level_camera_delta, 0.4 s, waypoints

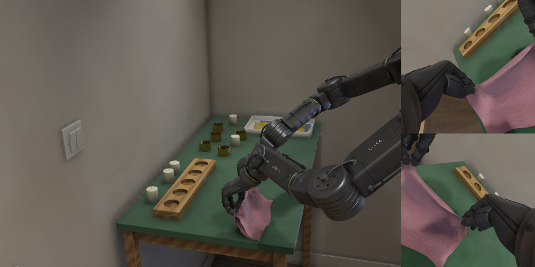R 123 677 1328, 0 100 0, -99 0 16, 0, tips 14 36 106, 18 45 106, 2 40 106, -11 38 103, -24 40 92. L 68 676 1168, 0 100 0, 95 0 -32, 0, tips 12 -33 105, 18 -43 106, 8 -44 106, -10 -38 102, -23 -40 92. Base. Camera 749, -2 35 94, 100 5 0

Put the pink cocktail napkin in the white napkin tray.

R499487500500500501501t504537480i498479490m502489493r500500500l500500500 L500488500500501500500t505466481i497519491m496512494r500501500l500500500 B500500500
